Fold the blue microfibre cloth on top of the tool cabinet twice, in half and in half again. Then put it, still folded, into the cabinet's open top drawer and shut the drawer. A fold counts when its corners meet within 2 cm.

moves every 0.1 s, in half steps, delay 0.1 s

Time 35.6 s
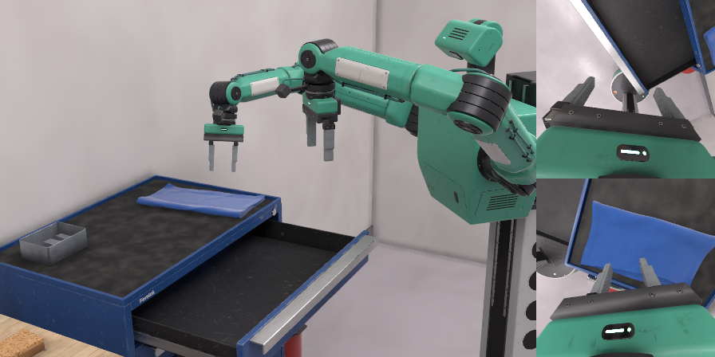C519 R461663735493595470400493501051e530615817 L527623641500600500475500597110e601582584

R398492535481530493500e476516457
R398494535481528493504
R395494533484526495500
R395496533484524497500
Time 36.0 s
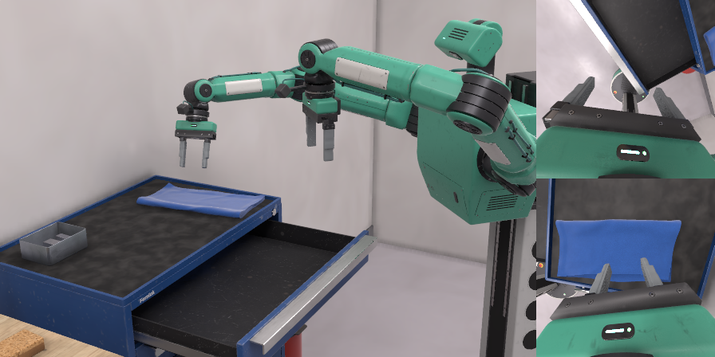C519 R440662742490591459403500523055e526618810 L527623641500600500475500597110e601582584

R403498531484524503500
R417498529484522509500
R452498520490514509500
R483496507
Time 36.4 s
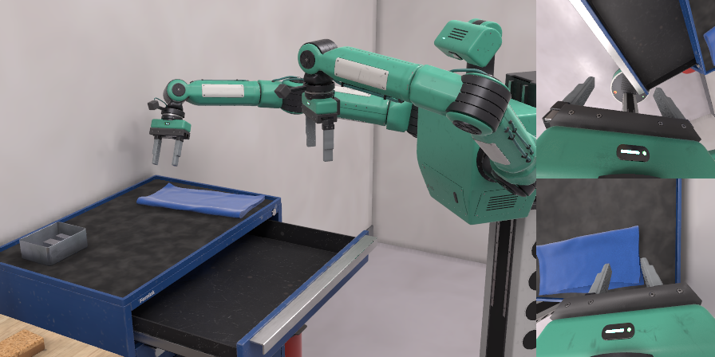C519 R419662749482585451408503539055e520624794 L527623641500600500475500597110e601582584

hold
hold
R505498496501500502500
hold
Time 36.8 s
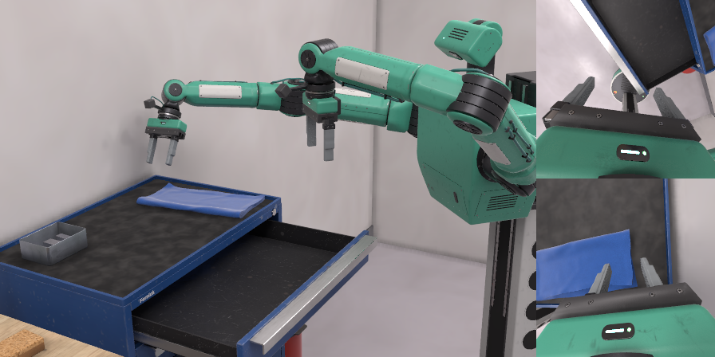C519 R416662751479584450409502541055e520625792 L528623641500600500475500597110e601582584

R508518499501500497500
R512554498506498492500
R514582498510496491500
R510586497508496493500e494538468
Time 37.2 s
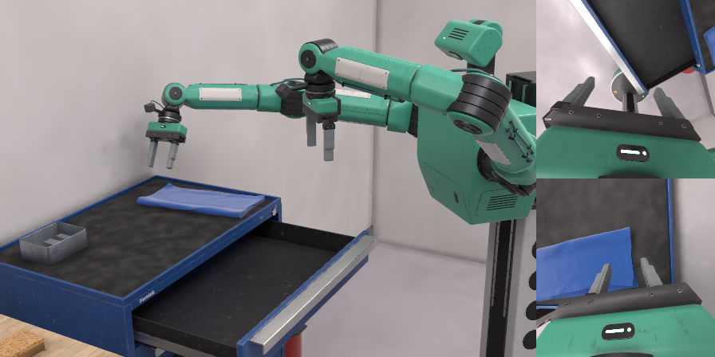C519 R417667750481586452409503540055e519627792 L528623641500600500475500597110e601582584

R506572500506498498500e493530479
R506554500
R508534499
R506514500
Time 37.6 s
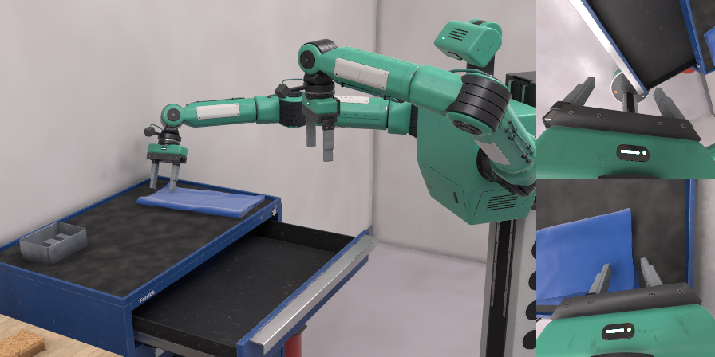C519 R417683750485588455408504539055e518633790 L527623641500600500475500597110e601582584

R508504499500500500488
R511504496
R515504495502500499475
R517506495
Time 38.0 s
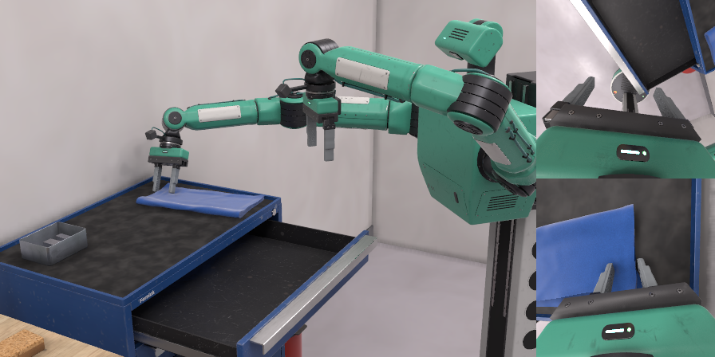C519 R419684749485588455408504539042e519634792 L528623641500600500475500597110e601582584

R517506495501500502490
R519506494500500500490
R519506494500500500491
R519506494502498499491
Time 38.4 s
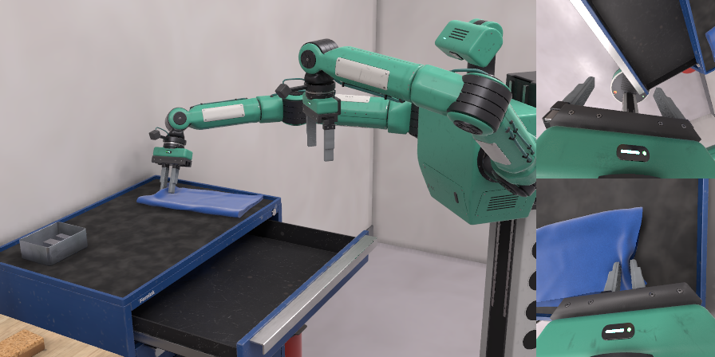C519 R421684748484588455408504539018e520633797 L528623641500600500475500597110e601582584

R515506495502498499495
R510506497500500500495
R509488495506502500500
R513454488518502503500
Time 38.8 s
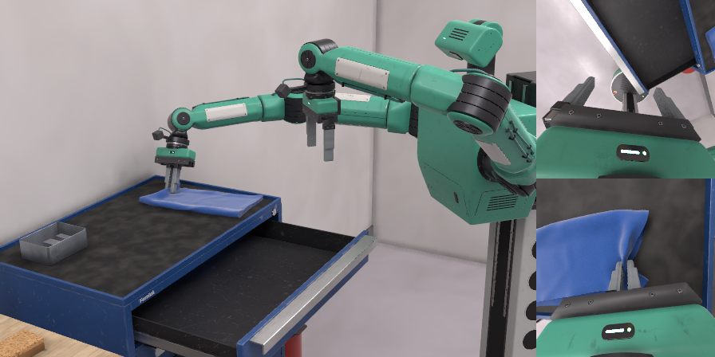C519 R423684748484588455408504539008e521632801 L527623641500600500475500597110e601582584

R526426477525502507500e505436494
R544418473528504508500e512424505
R560432472530504507500
R571448471530504507500
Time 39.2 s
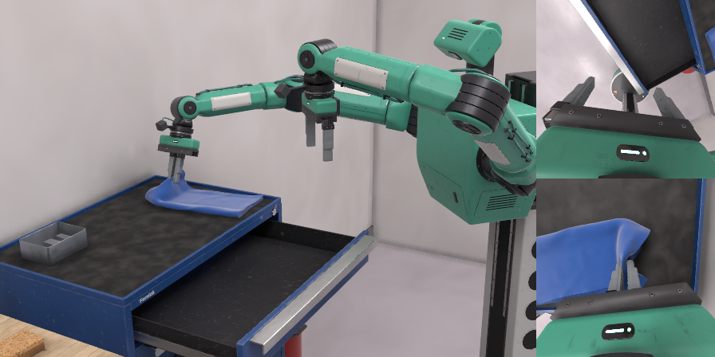C519 R428673744481593469409495541008e523621802 L527623641500600500475500597110e601582584

R575462472528504508500
R579470471528504508500
R585482469527504506500e515450493
R588494468527504506500e512452486
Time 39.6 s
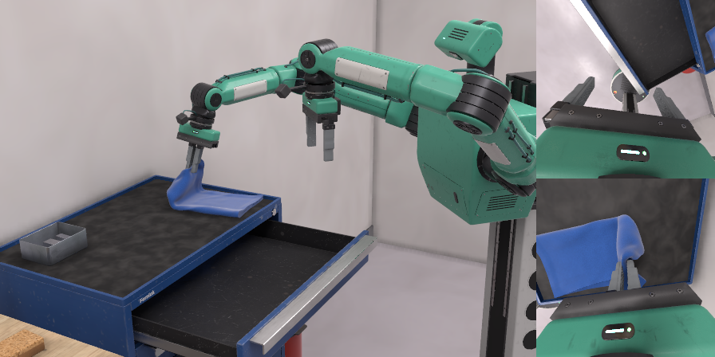C519 R443664738475596489411481541008e527609805 L527623641500600500475500597110e601582584

R585510471528504508500
R581526472528504508500
R563528480523502505500
R530514490
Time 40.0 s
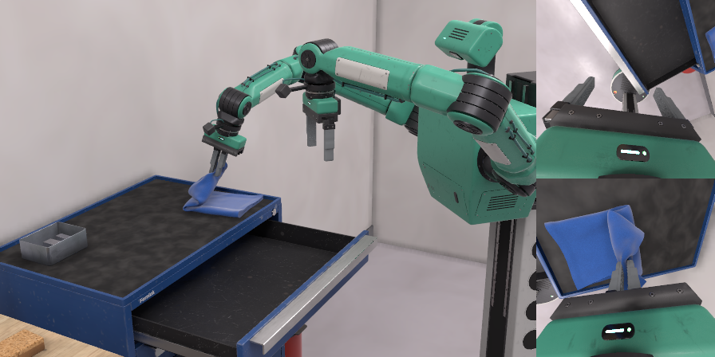C519 R460666731469595509413468539008e529600802 L528623641500600500475500597110e601582584

R508502499
R503498501
hold
hold
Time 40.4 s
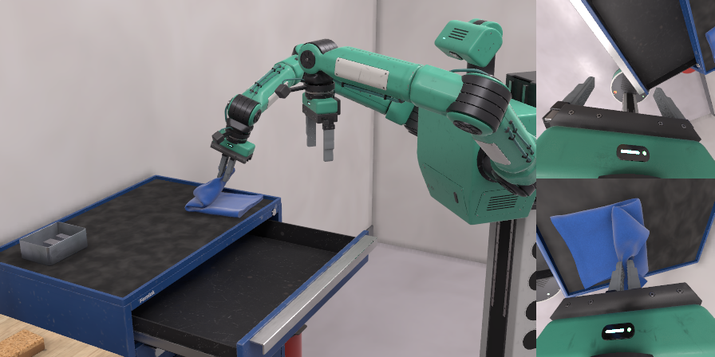C519 R464668730468594514414466537008e529599801 L527623641500600500475500597110e601582584

hold
R524510497
R546524494
R552532492e501500502
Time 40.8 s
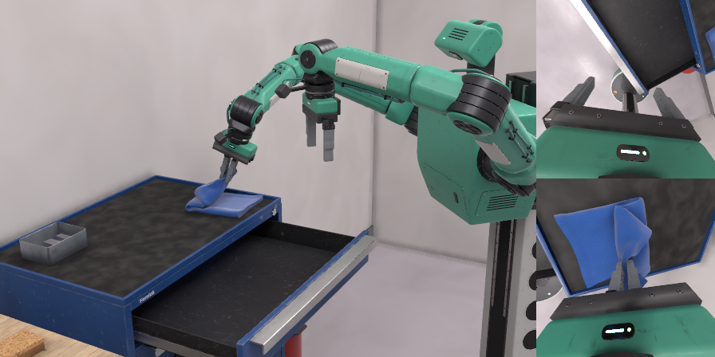C519 R467670729469594513414466537008e529600801 L527623641500600500475500597110e601582584

R547532489
R540532487
R534530487500500500508
R521518493
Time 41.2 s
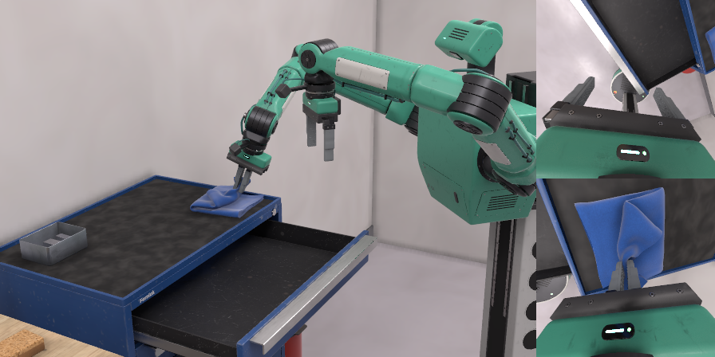C519 R476677727468594514414466537009e529600802 L527623641500600500475500597110e601582584

hold
hold
R502498499500500500517
R502496499
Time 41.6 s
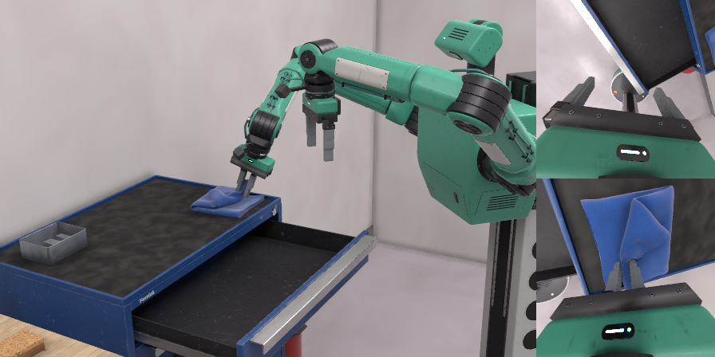C519 R477678726468594513414466537026e528601801 L527623641500600500475500597110e601582584

R504492499500500500507
R506484498
R510476499
R517454495
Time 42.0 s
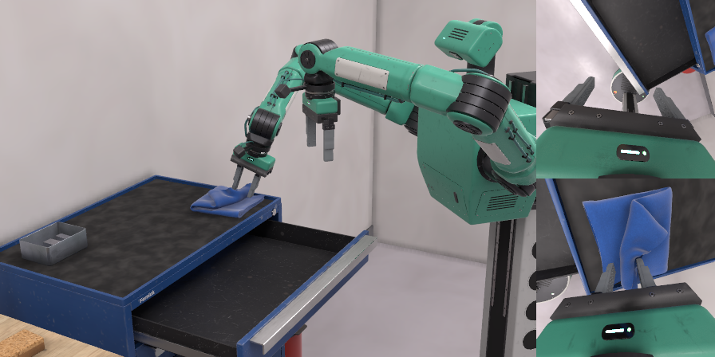C519 R478676726468594513414466537040e529600801 L527623641500600500475500597110e601582584

R523434493499500498500e514468498
R508432491494500487500
R484444495490500474503
R451460497488502468500
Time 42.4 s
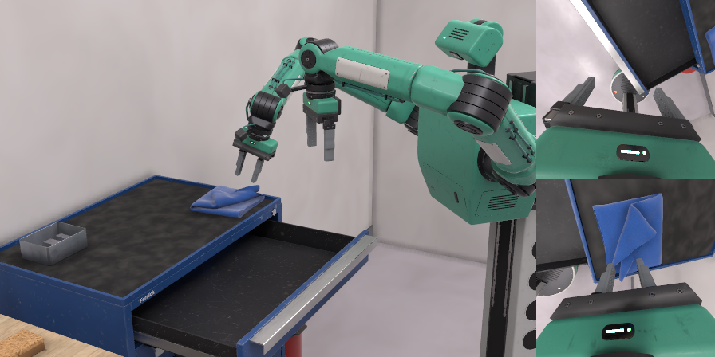C519 R480664724474596511412472538040e531595802 L528622641500600500475500597110e601582584

R427468496488502468500
R415478496487500471500
R417484497488500476500e472534438
R448492500494500487500
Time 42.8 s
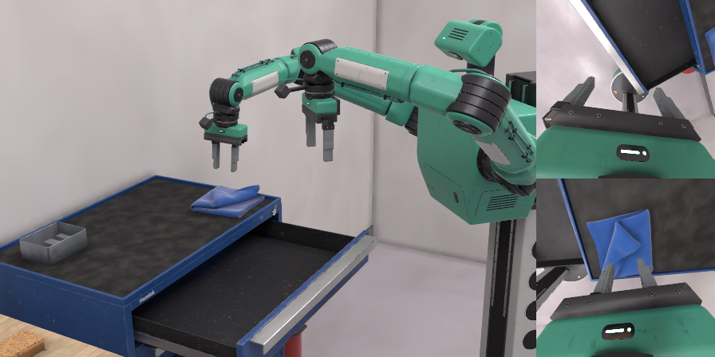C519 R464659723496600501408496540043e527601796 L527623641500600500475500597110e601582584

hold
hold
R503498503
R501504502500502500500
